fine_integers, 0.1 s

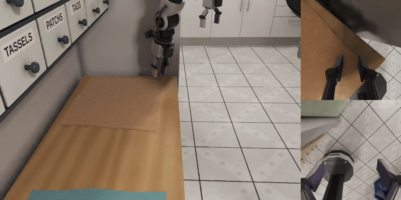R 679 -249 999, 0 0 -100, 0 -100 0, 96. L 627 128 893, 22 -3 -98, -15 -99 0, 30. Camera -99 808 1326, 66 -57 -49, -66 -75 -2
67914,-24931,99876,-31409,2,20,9599,62679,12785,89333,30966,-2279,3457,3024

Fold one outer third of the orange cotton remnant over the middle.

67980,-24883,99840,-31417,-1,17,9600,62816,12880,87196,30965,-2276,3526,3023
